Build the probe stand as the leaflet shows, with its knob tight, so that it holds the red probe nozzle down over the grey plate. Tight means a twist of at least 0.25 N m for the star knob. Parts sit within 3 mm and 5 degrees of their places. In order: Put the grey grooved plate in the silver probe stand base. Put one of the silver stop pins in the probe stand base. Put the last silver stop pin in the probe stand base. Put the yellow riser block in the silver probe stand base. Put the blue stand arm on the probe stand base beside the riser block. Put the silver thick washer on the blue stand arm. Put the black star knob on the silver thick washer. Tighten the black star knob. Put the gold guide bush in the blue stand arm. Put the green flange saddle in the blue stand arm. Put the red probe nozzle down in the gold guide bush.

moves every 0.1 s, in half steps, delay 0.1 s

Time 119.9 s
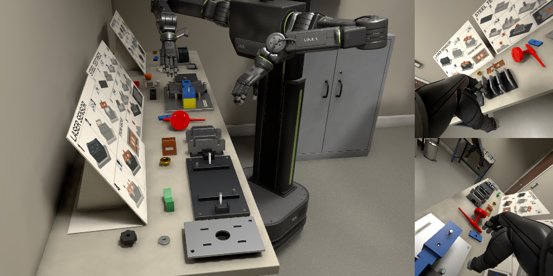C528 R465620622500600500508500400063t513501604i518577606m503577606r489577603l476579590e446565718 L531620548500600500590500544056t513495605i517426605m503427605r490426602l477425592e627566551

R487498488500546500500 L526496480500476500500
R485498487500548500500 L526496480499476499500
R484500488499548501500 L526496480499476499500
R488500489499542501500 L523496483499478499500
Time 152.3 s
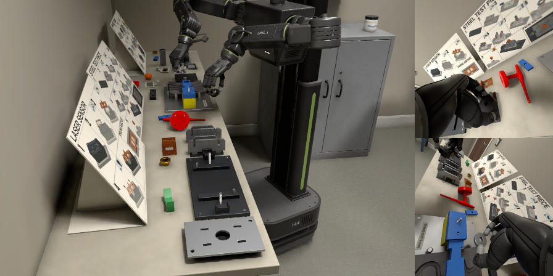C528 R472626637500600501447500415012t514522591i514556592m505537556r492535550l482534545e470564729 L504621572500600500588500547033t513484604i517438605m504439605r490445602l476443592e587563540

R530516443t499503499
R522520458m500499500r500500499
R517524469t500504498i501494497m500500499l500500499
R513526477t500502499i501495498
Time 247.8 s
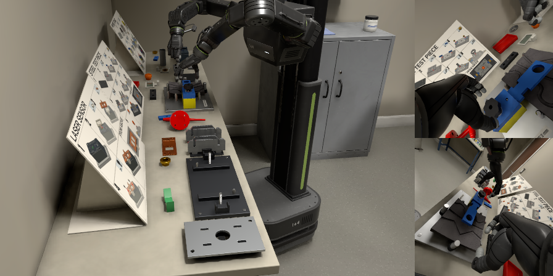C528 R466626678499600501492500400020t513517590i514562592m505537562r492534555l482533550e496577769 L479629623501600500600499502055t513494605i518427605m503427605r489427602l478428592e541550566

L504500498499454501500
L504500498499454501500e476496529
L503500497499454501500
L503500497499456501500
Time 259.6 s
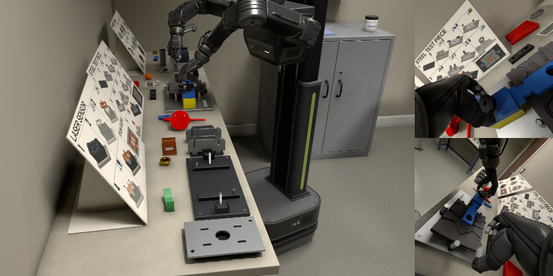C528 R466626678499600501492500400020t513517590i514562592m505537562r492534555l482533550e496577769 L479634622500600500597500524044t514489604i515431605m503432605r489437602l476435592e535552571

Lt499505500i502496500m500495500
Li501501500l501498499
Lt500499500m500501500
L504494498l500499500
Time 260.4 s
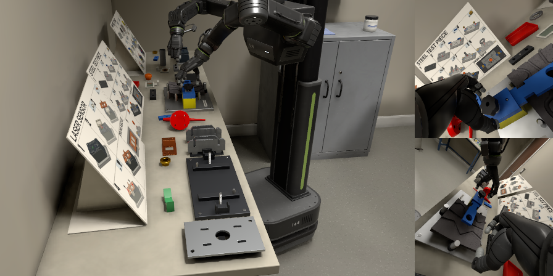C528 R466626678499600501492501400020t513517590i514562592m505537562r492534555l482533550e496577769 L479632622500600499597500523061t513497604i517424605m503424605r489423602l477424591e536550571

L503458500
hold
hold
L501498499
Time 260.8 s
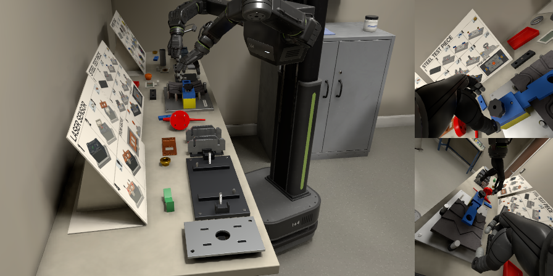C528 R466626678499600501492500400020t513517590i514562592m505537562r492534555l482533550e496577769 L480625622500600499597500523065t513500604i517422605m503422605r489421602l478423591e539546570

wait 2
Rt500499502i500502503m500500502
Rt501493509i500509510m499501515r500499508l500499503
Rt502483514i501519513m498517534r499506529l501497517
Rt500476511i502521510m498538540r498534546l498515537
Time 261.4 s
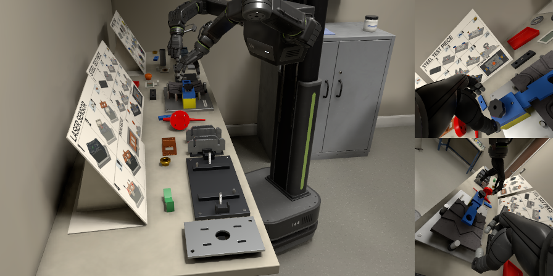C528 R466626678499600501492501400023t514515593i513565596m505536566r492533557l482533551e496577769 L479625622500600500597500523065t513500604i517422605m503422605r489421602l478423591e539546570

Rt499479505i504517503m499547529r498549539l493544537
Rt498488500m500538511r499546519l492554520
Rm500522501r499530502l495538502
Ri501501500r500515498l500518495
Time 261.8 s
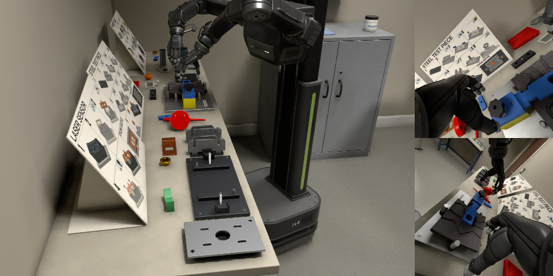C528 R466626678499600501492501400080t513491604i517588605m503580607r490575604l477568593e496577769 L479625622500600500597500523065t513500604i517422605m503422605r489421602l478423591e539546570

Rm500503499r500507499l501508496 Lt500501500i500499500m500499500r500499500
R503498494500504500500 L503498494501506501500
R501498487500508500500t500501501i500498501m500498500r500499500l500502499 L501498487501514501500l499496499e514498488
R499496475500516500500 L502496477500524500500t500501500i500499500m500499500r500499500
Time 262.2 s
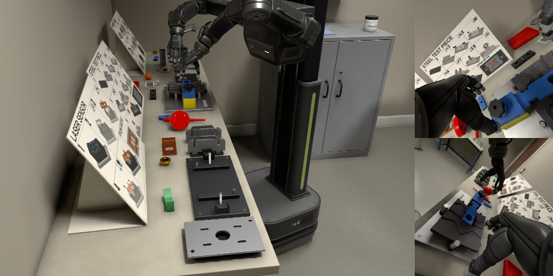C528 R466626678499600501491500400080t513490603i518589604m503589605r490589602l477586586e496577769 L479625622500600500598500522066t513500604i517421605m503421605r489421602l478423591e539546570

R498494463500522500500t500503501 L500496467500534500500
R498494458500526500500t500504501i500499500r500498500l500498501 L501496463500540500500t500501500i500499500m500498500r500499500l500498499
R497494456499528501500t500509502i500496501m500498500r500497500l500498501 L500496462500544500500m500499500
R497494456499528501500t500502500i500498500m500497499l500499501 L500496462500544500500t500502500i500498500m500498500r500498500l500498499
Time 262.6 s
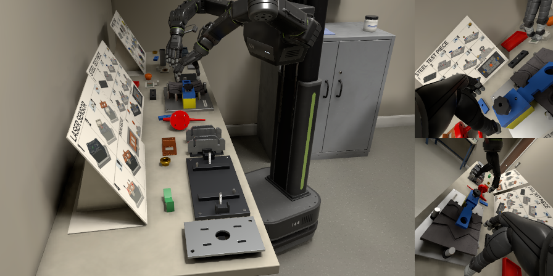C528 R465625673500600501480501402080t513493604i518587605m503587606r490588602l476586587e492575766 L479625618500600500600500505068t513501604i517420605m503420605r489420602l477420590e544546565

R497494456499530501500t500505501i500496501m500498500r500497500l500498501 L498496460500544500500t500501500i500499500m500499500r500499500
R497494456500530500500t499498499i500499500r500500499l500502499 L498496460501542501500t500502500i500498500m500498500r500498500e536518463
R497494456500530500500t500501500m500499500r500497500l500498501 L499496459501542501500m500499500e534530460
R497494456500528500500t500507501i500497501m500497500l500499501 L501496460500544500500i500498500m500498500r500498500l500499500
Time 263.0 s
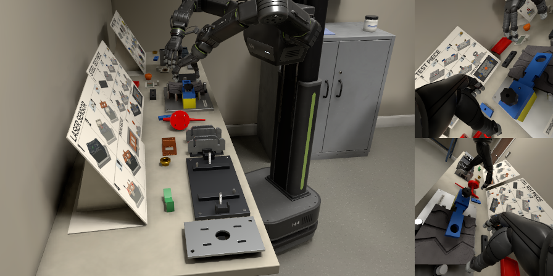C528 R464625666500600501464501407073t513498605i517583606m503585605r490584602l477583588e487572761 L478625611500600500598500480072t512503604i517419605m503419605r489418602l477418589e550548559

R497494456499528501500t500502500i500498500r500496500l500496502 L499496459500544500500t500501500m500499500
R497492456499528501500i500499500m500499500 L498496460500544500500t500501500i500499500m500498500r500498500l500499499
R497492456499528501500t500505500i500498500m500499500r500497500l500497501 L497496462500544500500m500499500
R497492456499528501500t500500499i500500499m500496500r500498500 L498496460500544500500t500502500i500499500m500498500l500498499
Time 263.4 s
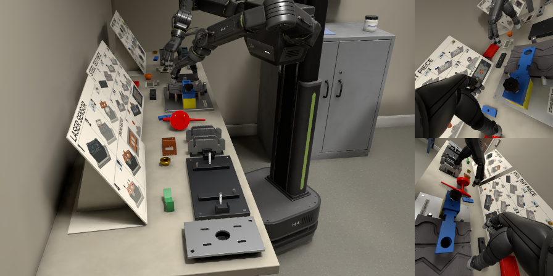C528 R463624659500600501449501414068t513500605i517581606m503582605r490581602l477581589e481568753 L478624605500600500590500456075t512504604i517417605m503417605r489417603l477417589e555552554

R497494456499530501500t500501499i500498499m500495500r500497500l500498501e470478443 L500496462500544500500t500501500m500499500
R495494458500530500500t500499499i500498499m500495500 L500496462501544501500t500502500i500498500m500498500r500498500
R495494458500530500500t500502500i500499500m500499500r500497500l499500500 L500496462501544501500m500499500
R495494458500528500500t500510501i500495501m500497500 L498496460501544501500m500498500l500498499
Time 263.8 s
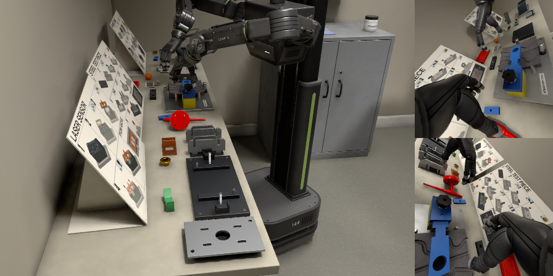C528 R462623651500600500435500424064t513502604i517579605m503578605r490578602l477577591e476565744 L477624598501600500576499435078t512506604i517415605m503415605r489415603l477416588e558561549

R498494458499528501500t500503500i500495500m500496500r500497500l500498501 L498498463499544501500i500499500
R497494456499528501500t500504500i500497500m500499500 L498496463499544501500t500501500r500499500
R498494458499528501500t500498500i500501500m500499500r500499500l501498501 L498496463499544501500e482526505
R497494462500524500500t499500500i501500500m500499500r500498500 L500496467500540500500i500499500m500499500r500498500
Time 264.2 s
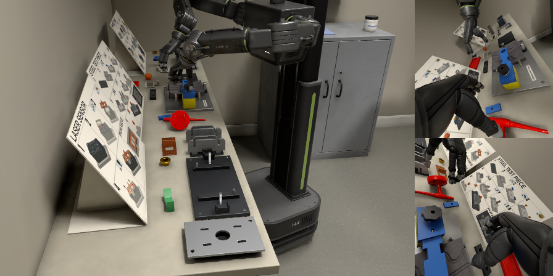C528 R461622644500600500424500435055t513507605i517574605m503575605r490575602l476576591e472563734 L477623592500600500558500418081t512507604i517413605m503414605r489414603l477414587e558569547

R497496470500520500500t500499500i500498500m500498500 L502496474500532500500
R499498483m500498500r500499500 L502496486500520500500
R501498493 L503498494500510500500
R503498497499502501500
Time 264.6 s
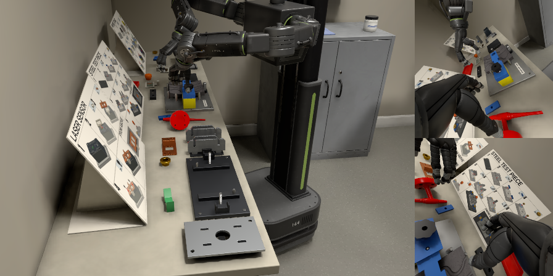C528 R460622639500600501417501445055t513506605i518574605m503574605r490573602l477575592e470561726 L476623587500600500541500409081t512508604i517412605m503413605r489412603l477414587e555571548

hold
hold
hold
hold
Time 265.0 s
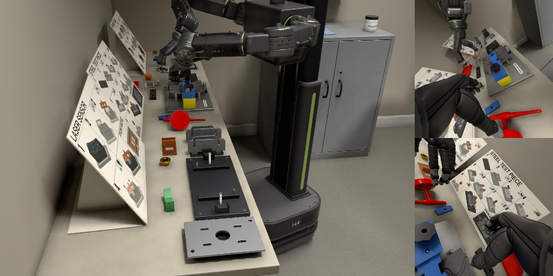C528 R460622638500600500416500446054t513506605i517573605m503573605r490573602l477575592e470561725 L476623587500600500539500408081t512508604i517412605m503413605r489412603l477414587e555572548

hold
R502498504
R500498506
L500500503
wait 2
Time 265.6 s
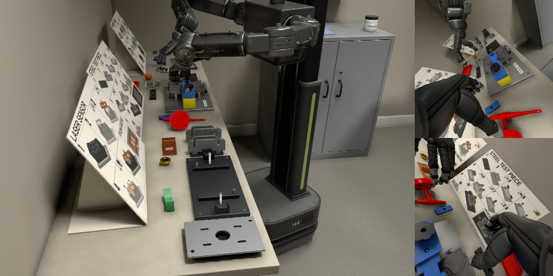C528 R460622639500600500416500446054t513506605i517573605m503573605r490573602l477575592e470561726 L476623587500600500539500408081t512508604i517412605m503413605r489412603l477414587e555572548

hold
L503498500
B501503500
B503508499
B505515497
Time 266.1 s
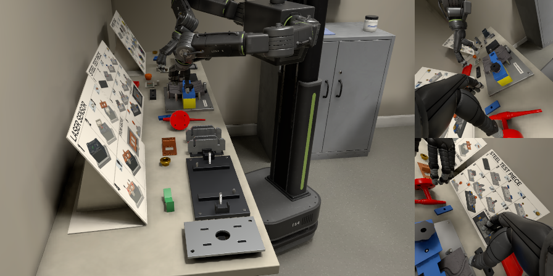C528 R460622638500600500416500446054t513506605i517573605m503573605r490573602l477575592e470561726 L476623586500600500539500408081t512508604i517412605m503413605r489412603l477414587e555572548

B508523495
B510530494
B513537494
R503498497 B515543493
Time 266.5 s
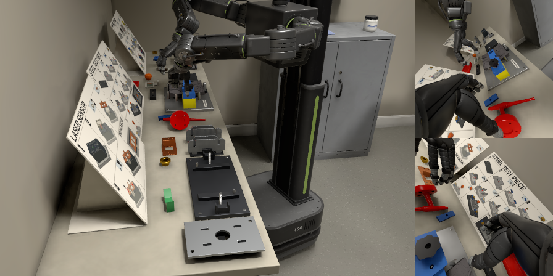C528 R461622629500600500415500447054t513506605i517573605m503573605r490573602l477575592e472561718 L477623577500600500537500407081t512508604i517412605m503413605r489412603l477414587e555572539

B517548492
B518553490
B520558490
B521562489
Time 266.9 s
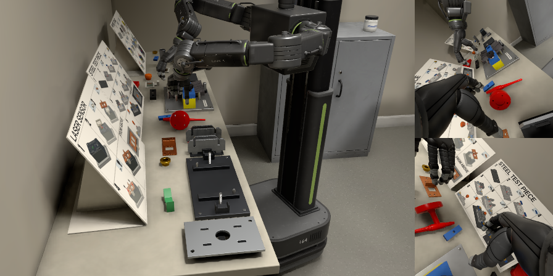C528 R463622611500600500414500450054t513506605i517573605m503573605r490573602l477575592e476561700 L477623558500600500535500406081t512508604i517412605m503413605r489412603l477414587e555572520

B523565488
B524568488
B525570488
B525571488
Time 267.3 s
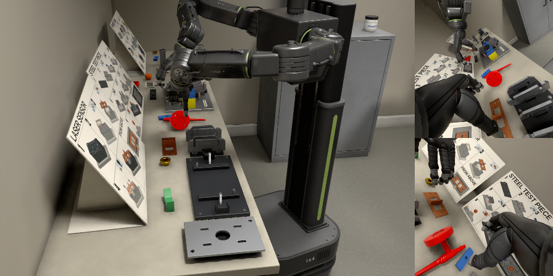C528 R465622586500600500412500452054t513506605i517573605m503573605r490573602l477575592e481561675 L478623533500600500532500405081t512508604i517412605m503413605r489412603l477414587e554572492

B525571487
B524570487
B524569487
B524567488
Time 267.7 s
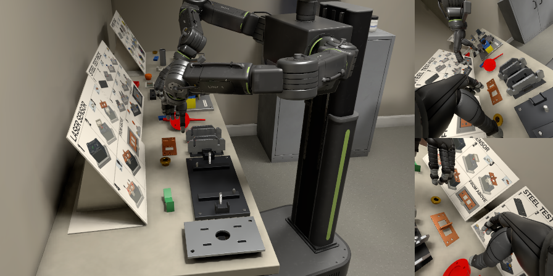C528 R467622559500600500410500456054t513506605i517573605m503573605r490573602l477575592e486561648 L477623505500600501528500404081t512508604i517412605m503413605r489412603l477414587e551572462

B523565489
B521561489
B520557490
B518553491
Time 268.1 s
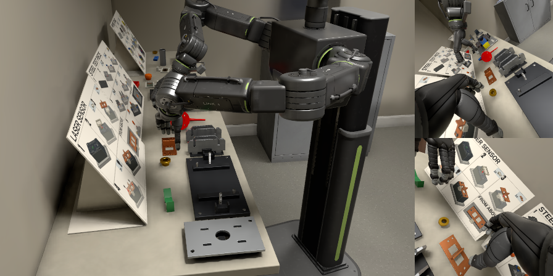C528 R467622534500600500409500459054t513506605i517573605m503573605r490573602l477575592e489561623 L476623481500600501525501403081t512508604i517412605m503413605r489412603l477414587e548572435

R502498504500500500500 B516548492
B514541492
B512535494
R500500506 B510528495
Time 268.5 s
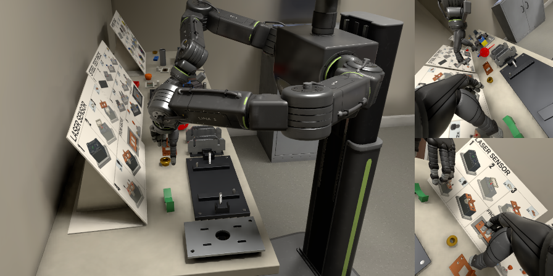C528 R467621517500600501408500461054t513506605i517573605m503573605r490573602l477575592e491561604 L474623463500600501523501403081t512508604i517412605m503413605r489412603l477414587e546572415

B508522496
B505514497
B502507499
hold
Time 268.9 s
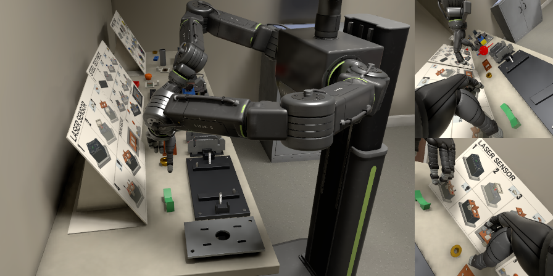C528 R467622510500600501408500462054t513506605i517573605m503573605r490573602l477575592e492561595 L473623456500600501522501402081t512508604i517412605m503413605r489412603l477414587e544572405

hold
hold
hold
hold
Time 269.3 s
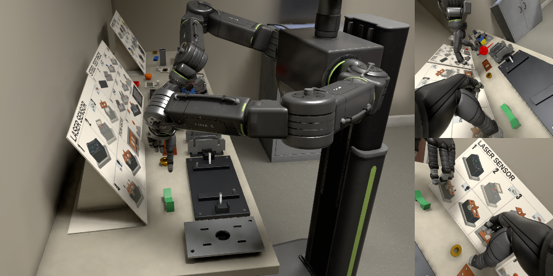C528 R467622510500600500408500462054t513506605i517573605m503573605r490573602l477575592e492561594 L474623456500600500522500402081t512508604i517412605m503413605r489412603l477414587e544572405

hold
hold
R501512501 L501510501
R501528499 L501522501
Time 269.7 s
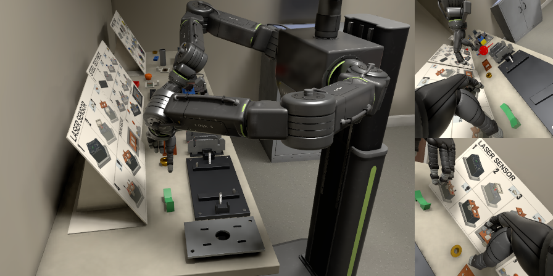C528 R467622510500600500408500462054t513506605i517573605m503573605r490573602l477575592e492561594 L474623456500600500522500402081t512508604i517412605m503413605r489412603l477414587e544572405

R498550496 L501540501
R498564493t500499500r500499500 L499554501
R498576493t500504500i500498500m500499500 L499562501
R498580493t500501500i500499500e486540479 L500566500
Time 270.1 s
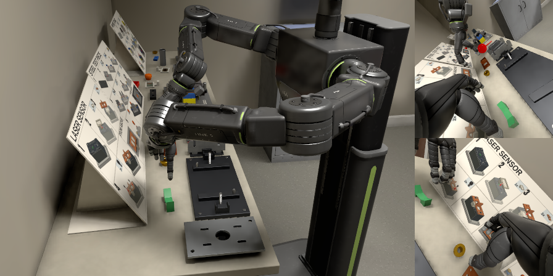C528 R466630509500600500408500462054t513506605i517573605m503573605r490573602l477575592e491565593 L473630456500600501522500402081t512508604i517412605m503413605r489412603l477414587e544575405

R498582496t500504500i500498500 L501568501499498501500e492528506
R497578497t500500499i500499500l500499500 L504566501
R497566497t500499500i500501500l499501500 L503556503
R499552499i500501500l499500500 L503544503
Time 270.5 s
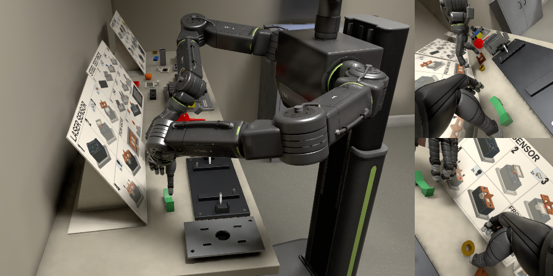C528 R465643508500600501408500462050t513509604i517571605m503572605r490573602l477574592e488572590 L473641456500600500523500403081t512508604i517412605m503413605r489412603l477414587e543580406

R499530499 L501526501
Rl500499500
hold
R503500500 L501498501
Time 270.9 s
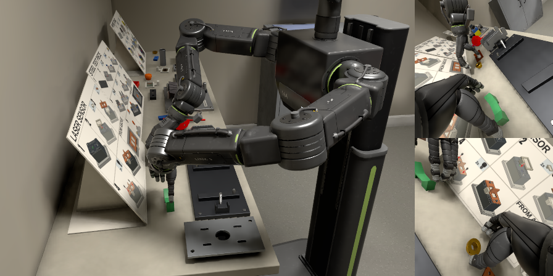C528 R465649508500600500408500462053t513507605i517572605m503572605r490573602l476574592e488576588 L473646456500600500523500403081t512508604i517412605m503413605r489412603l477414587e542583406

hold
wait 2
R504506501t500502500i500499500m500499500r500499500l501499500 L500508503i500501500m500501500r500501500
R506512503t500507500i500497500m500498500r500498500l501498500 L500518506t500499501i500502501m500502500r500502500l500501501
R506522503t500501500i500499500m500499500 L500528506t500495502i500502501m500501500
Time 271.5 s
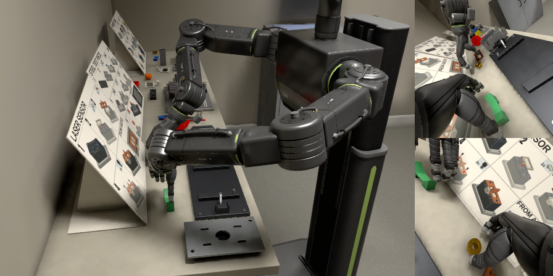C528 R465649508500600500408500462052t513507605i517572605m503572605r490572602l476574592e487576588 L473646457500600500523500403081t512508604i517413605m503413605r489412603l477414587e542583406

R504526501t500507500i500496500m500497500r500496500l500497500 L502532504t500498501m500502500
R504526501t500500499i500498500r500498500 L501532501t500498501m500501500r500503500l500502501
R501520501t500504500i500498500m500499500r500498500 L501526501t500491502i500504501m500503500
Rt501512498i500493499m500496499 L503516500t500499500i500501500
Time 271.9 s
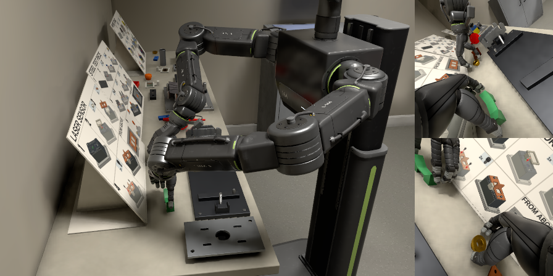C528 R465654508500600500408500462043t513513604i517568605m503569605r490569602l477570592e487579588 L473652457500600500523500403077t512505605i517416606m503415605r489415603l477416588e541586407

Rt500499500i500499500m500498500 Lt500494501
R503500500m500499500 Lt500489501i500502500m500503500
Lt501480501i500506501m500505500
L501500501r500504500l500502501
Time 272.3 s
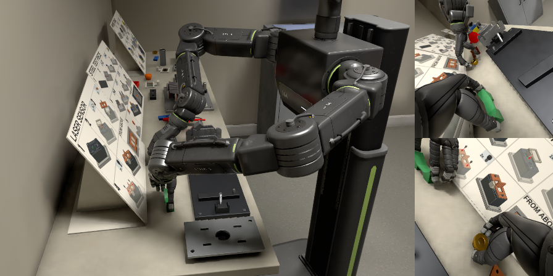C528 R465655508500600500408500462041t513514604i517566605m503567605r490569602l477570592e487580587 L473653457500600500523500403066t512498606i517421607m503418605r489416603l477417588e541587407

Rt500498500i500501500 Lt501486500i500506501m500504500l500503501
Rt500505500i500495500m500495500r500495500l500495500 Lt501488500r500504500
Rt500505500 Ll500502501
Ri500495500m500495500r500495500 Li500506500r500502500l500501501
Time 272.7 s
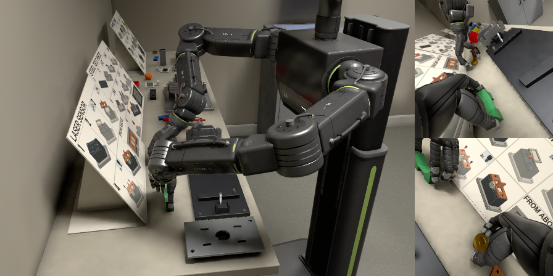C528 R465655508500600500408500462039t513513604i517565606m503566605r490566602l477568592e487580587 L473653457500600500523500403061t512496606i518421607m503423605r489420603l477420589e541587407

Rt500504500i500494500m500495500r500495500l500496500 Lt501488500m500501500
Rt500504500i500494500m500495500r500495500l500495500
Ri500494500m500495500r500495500
Rt500499500i500499500m500495500r500495500l500495500
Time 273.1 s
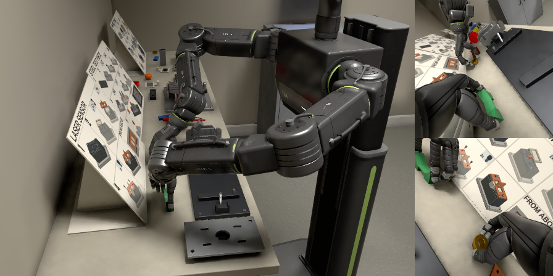C528 R465655508500600500408500462030t513517604i517560606m503560605r490560602l477562592e487580587 L473653457500600500523500403061t512496606i518422607m503423605r489422602l477421590e541587407

Rt500506499i500496499m500499499r500494500l500494500
Rt501514497i500493498m500498499
Rt501518496i500492498 Lt502487500i499506500r500501500l500501500
Rt501513497i500493498
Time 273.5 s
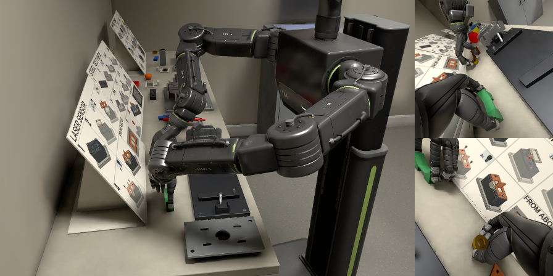C528 R465655508500600500408500462028t513518604i518558606m503559605r490554602l477556592e487580587 L473653457500600500523500403061t512496606i518422607m503424605r489422602l477421590e541587407

Rt501513497i499491498m500495499r500499500l500499500
hold
Rl500499500
Rt501513497
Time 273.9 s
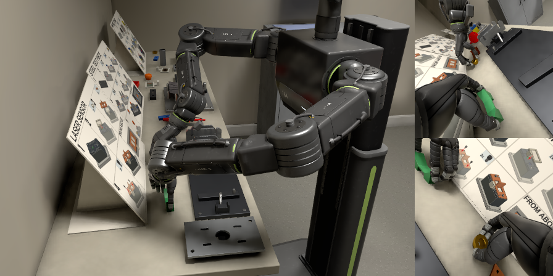C528 R465655508500600500408500462027t513519604i518559606m503559606r490553602l477555592e487580587 L473653457500600500523500403061t513496606i517422607m503424605r489423602l477422590e541587407

Ri500490498
Rt501514497m501495498 Lt502483499i500508500m500501500
Lt502475498i500512500m500504500
Rt501515496 Lt502474497i500513500
Ri499490497 Lt502473497i499514500m500504500r500501500
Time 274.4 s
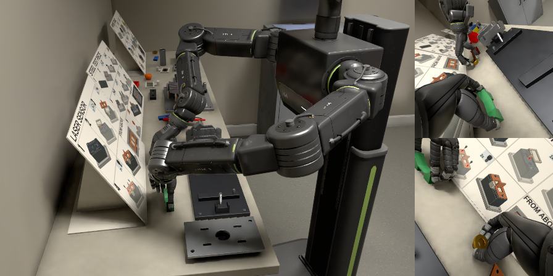C528 R465655508500600500408500462027t513519604i518558606m503559605r490553602l477554592e487580587 L473653457500600500523500403060t513496606i517422607m503424605r489423602l477422590e541587407

Rt501516496 Li499514499l500501501
Rm500494498
Lt502473496m500504499r500501500
Rt502517495i499489497 Lt502474496i500513499m500508499r500502500l500502501
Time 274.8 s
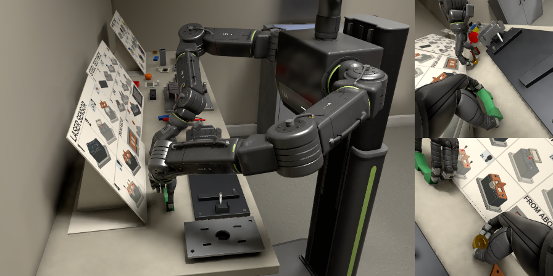C528 R465655508500600500408500462027t513519604i518558605m503559605r490553602l477554592e487580587 L473653457500600500523500403057t513493606i517424607m503423606r489423602l477422591e541587407

Lt501475496i500515500m500510499r500503500
Li500517499m500512499r500503500l500502501
hold
R501494501 L503492500
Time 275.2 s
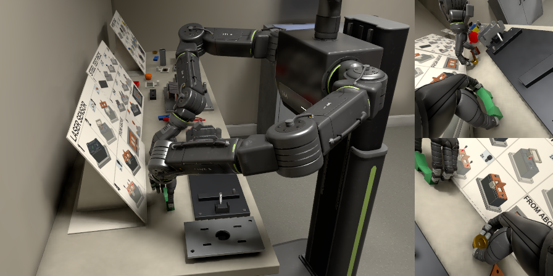C528 R465655508500600500408500462027t513519604i518558605m503559605r490553602l477554592e487580587 L473653457500600500523500403056t513493605i517424606m503423605r489426602l477424592e541587407

R503484503e499486499 L503484500t500474495m501510499
R503476503 L501474501
R504470501 L501470501
R503476500 L501476501
